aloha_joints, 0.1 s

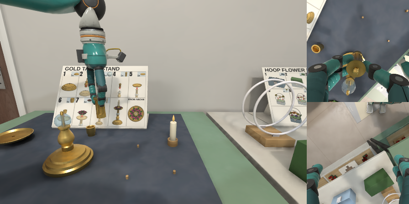R joints 109 83 -84 104 112 -93 -46, 424 -302 312, 0 0 -100, 0 100 0, 126, tips 0 -75 146, 12 74 147, -12 74 147. L joints 80 85 -71 100 98 -85 95, 447 383 188, 1 0 -100, -47 -88 0, 15, tips 0 16 144, 12 -16 146, -12 -17 146. Torso joints 484. Base. Camera 188 49 289, 82 50 -26, 52 -85 0
[1.400, 1.491, -1.236, 1.746, 1.719, -1.477, 1.654, 0.12, 0.000, 0.016, 0.144, 0.012, -0.016, 0.146, -0.012, -0.017, 0.146, 1.905, 1.454, -1.463, 1.820, 1.951, -1.630, -0.802, 1.00, 0.000, -0.075, 0.146, 0.012, 0.074, 0.147, -0.012, 0.074, 0.147, 0.484, 0.000, 0.000, 0.000]

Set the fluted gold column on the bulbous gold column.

[1.399, 1.605, -1.218, 1.818, 1.769, -1.497, 2.046, 0.00, 0.000, -0.004, 0.135, 0.012, 0.000, 0.140, -0.012, 0.000, 0.139, 1.906, 1.454, -1.462, 1.821, 1.950, -1.631, -0.801, 1.00, 0.000, -0.075, 0.146, 0.012, 0.074, 0.147, -0.012, 0.074, 0.147, 0.484, 0.000, 0.000, 0.000]
